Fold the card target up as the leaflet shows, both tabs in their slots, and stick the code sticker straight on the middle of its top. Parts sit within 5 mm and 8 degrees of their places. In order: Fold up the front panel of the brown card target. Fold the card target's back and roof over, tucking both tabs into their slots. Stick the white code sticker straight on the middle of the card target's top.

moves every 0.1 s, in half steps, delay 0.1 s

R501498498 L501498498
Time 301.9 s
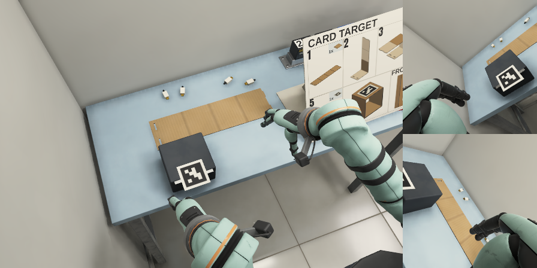C560 R540678349502600502440500580080t513490603i518589604m503589605e607676301 L495665295499600500558501419081t513510603i518411604m503411605e518677232

R498496499
R493492503504496500500
R483484508512492503500
R473476513519488503500e499492521
R462468519528484504500e494488527
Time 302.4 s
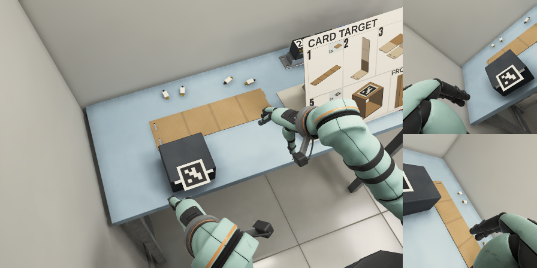C560 R537676350501600508437495577080t513490603i518589604m503589605e606675304 L495665295499600500558501419081t513510603i518411604m503411605e518677232

R449458524537478505500e497484538
R441446529546472503500e498478548
R434434529556468502500e498472556
R425424528567464503500e499466561
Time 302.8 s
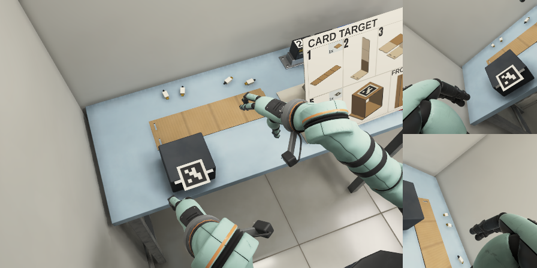C560 R525666358496593538424472559080t513490603i518589604m503590605e605670314 L495665295499600500558501419081t513510603i518411604m503411605e518677232

R421414523578458500500e500458567
R418404514588452497500e501450569
R418400502598450491500e501442572
R422400488609448489500e503434573
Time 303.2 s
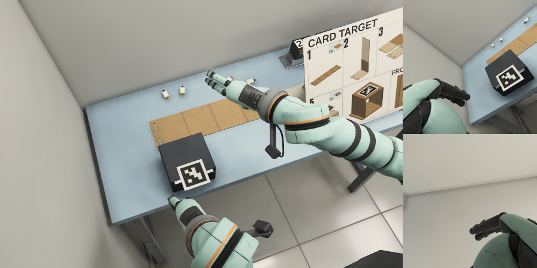C560 R507646364478555581412454507080t513490603i518589604m503590605e604659329 L495665295499600500558501419081t513510603i518411604m503411605e518677232

R427410473617444484500e507426571
R438426460624442477500e509416568
R451450454627442472500e511410564
R466478452630442467500e513406558
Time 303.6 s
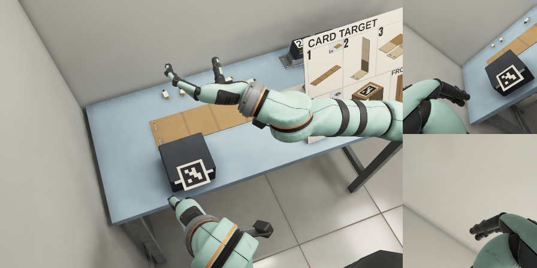C560 R490626358444481581419495442080t513490603i518589604m503590605e605642344 L495665295499600500558501419081t513510603i518411604m503411605e518677232

R485508453631440462500
R500530455628436459500
R515550455624432454500
R528560449619426448500
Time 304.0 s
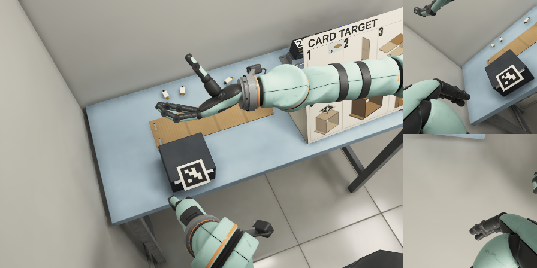C560 R486629346411456508459575449080t513490603i518589604m503590605e607619353 L495665296499600500558501419081t513510603i518411604m503411605e518677232

R541562448614420444500
R550558459607420440500
R560546481598428439500
R567528510588438440500
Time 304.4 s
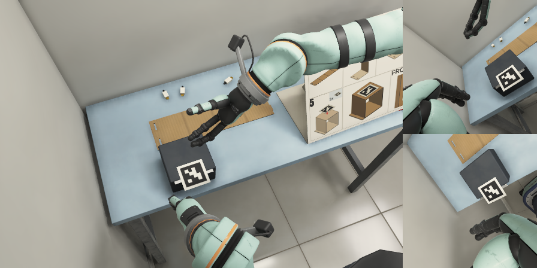C560 R496645334422518441509598519080t513489603i518589604m503590605e599593353 L495665295499600500558501419081t513510603i518411604m503411605e518677232

R572506539581450440500e461402468
R571486560573462445500
R568468567564472448500
R564454567556482453500
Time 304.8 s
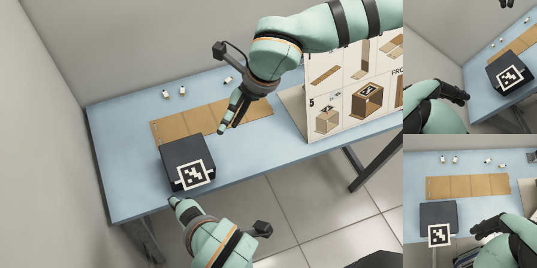C560 R512647344464578449527562574080t513490603i518589604m503590605e593572345 L495665295499600500558501419081t513510603i518411604m503411605e518677232

R555448559549488460500
R545450548539492468500e489454469
R536456537529496476500e492470479
R524468525520498484500e494478484 L501496498
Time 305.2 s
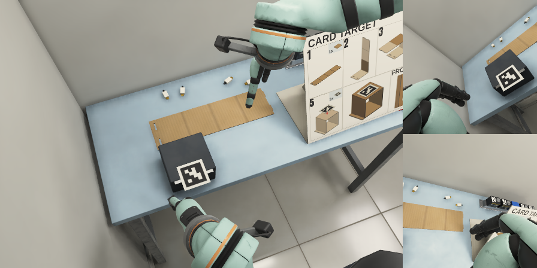C560 R524638358491597476533526591080t513490603i518589604m503590605e591561339 L495665295499600500558501419081t513510603i518411604m503411605e518677232

R514480511511500490500e492488490
hold
hold
hold
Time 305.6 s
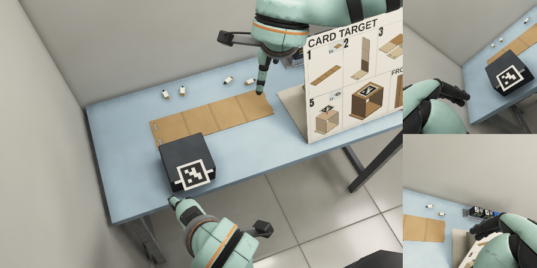C560 R527635360497598482534518592080t513490603i518589604m503590605e591559338 L495665295499600500558501419081t513510603i518411604m503411605e518677232

hold
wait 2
R502494497
hold
R502496497
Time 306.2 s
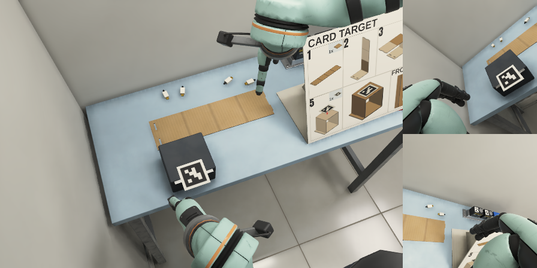C560 R527634360497598482534518592080t513490603i518589604m503590605e591559337 L495665295499600500558501419081t513510603i518411604m503411605e518677232

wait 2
Lt501500500i500499500
Lt517490502i501494498m500497500
Lt542465496i502486493m500488497
Lt550439481i504474483m500473491
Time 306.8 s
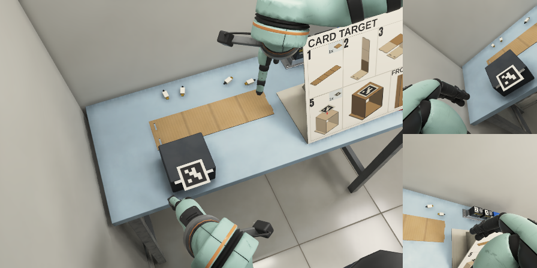C560 R527634360497598482534518592080t513490603i518589604m503590605e591559337 L495665295499600500558501419081t529502605i519406602m503407605e518677232

Lt531423465i504476482m500467484
Lt498430461m500473484
Lm500489491
Lt485480488i500498498m500496496
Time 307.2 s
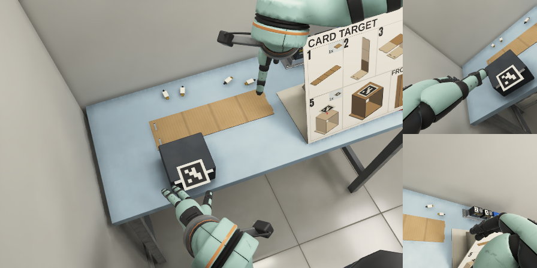C560 R527634360497598482534518592080t513490603i518589604m503590605e591559337 L495665295499600500558501419030t557421567i522383585m503374589e518677232

Lt492497499i497507507m500508506
Lt495511508i492533521m500539517
Lt489524511i492560522m500577502
Lt480535506i495568513m502580471
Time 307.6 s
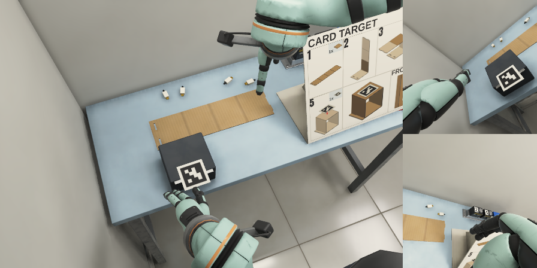C560 R527634360497598482534518592080t513490603i518589604m503590605e591559337 L495665295499600500558501419002t545425572i515409603m503411605e518677232

Lt473538496i499547503m502552461
Lt480525494i500523497m502518470
Lt488514496
Lt495505499i500504499m500501494
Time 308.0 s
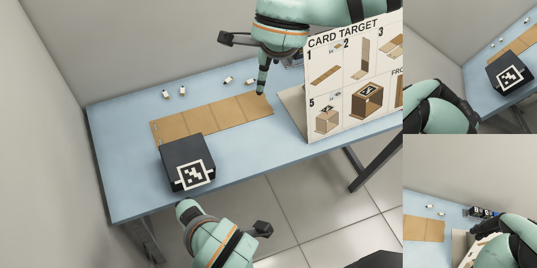C560 R527634360497598482534518592080t513490603i518589604m503590605e591559337 L495665295499600500558501419000t521460569i514456606m505463566e518677232

Lt498502499
Ri499500500m500493500 Li500502499
Ri497500500m500474495 Lt499501499i500502499
Ri496500500m501455478 Lt498501499
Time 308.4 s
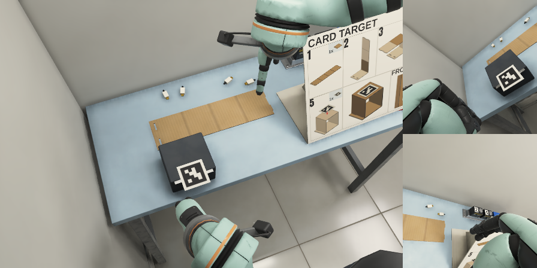C560 R527634360497598482534518592080t513490603i517589604m503581605e591559337 L495665295499600500558501419000t519462568i514459605m505463563e518677232

Ri496500500m502455461 Li500501500
Rm501472463 Li500502500
Rm500490477 Li500501500
Rm501498494 Li500499500
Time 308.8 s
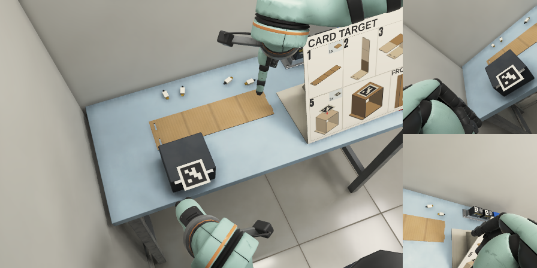C560 R527634360497598482534518592060t513489603i513588604m505537566e591559337 L495665295499600500558501419000t518463567i515461604m505463563e518677232

Rm500499497 Li500499500
R501498498t500503501i500498501 L500496504
R498504506t500505502i500494502 L499490528503504495500e473490521
R496510514t500515503i500484503m500500497 L496484554504506490500i500499500e444480533
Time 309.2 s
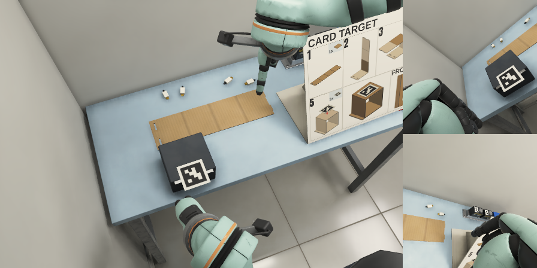C560 R527635361497598482534518592057t513491604i513586605m505536563e591560338 L495664298501600501557500418000t518463567i515462604m505463563e515676234

R493514519t500503501i500497501m500500499 L490482575503506488500i500499500e418466540
R490516522t500507501i500496501 L487478587505506489500e400454538
R490514522t500518501i500485501m500500499 L487478587505506489500i500499500e395444535
R493514522t500500498i500500498m500500501 L488476585505508489500e400434534
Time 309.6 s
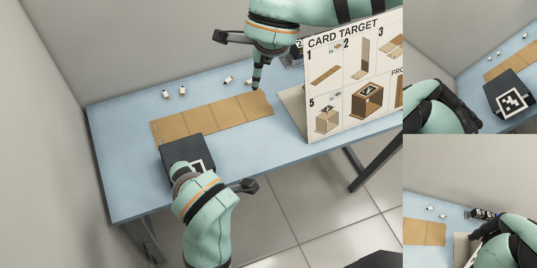C560 R525639366497598482534518592042t513502606i513576607m505536562e588564339 L493660317509600502553497416000t518463567i515462604m505463563e496666243

R495514518t500498495i500504497 L485470587508506488500i500499500e415426536
R495512518502500501500t500493493i500507492 L481468590508506488500e448430545
R494514520t500499493i500502493 L482472588508506488500i500499500e479440551
R496516521t500505491i500495490 L489478588508506488500e491442551
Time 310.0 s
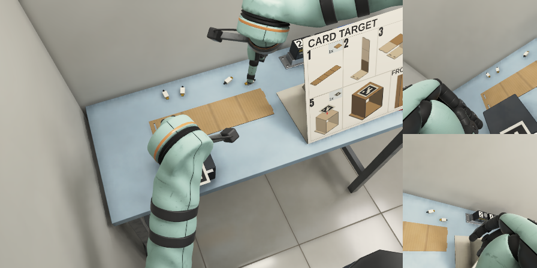C560 R523642371497598483534518592041t513502600i513576601m505536562e586568340 L489655337518598504549494413000t518463567i515463604m505463563e484651254

R498514522i500497494 L491482589508506488500e484434547
R498512522t500505493i500494492 L487482587506506490500i499500500e490430548
R496514521t500505495 L486480586506506490500e498422551
R494512520i500496497 L486478581508506488500i500499501e507416552
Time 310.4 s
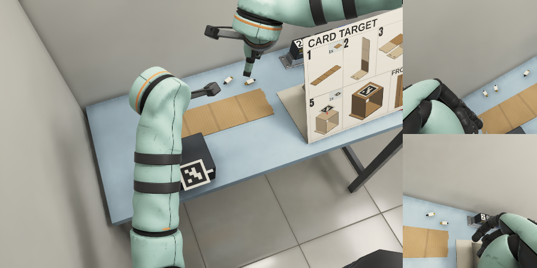C560 R522646377497598482534518592032t513508592i513570592m505536562e584572341 L487651357527596505544492410000t518463567i515463604m505463563e483634265

R495510516t500505498i500496499 L487478565508506488500i500498501
R497506508t500507499i501493498m500500499 L493482545508506491500i500498501
R499502502t500502500i500498500m500501500 L498488522
R501498498t500507499i501493498m500500499
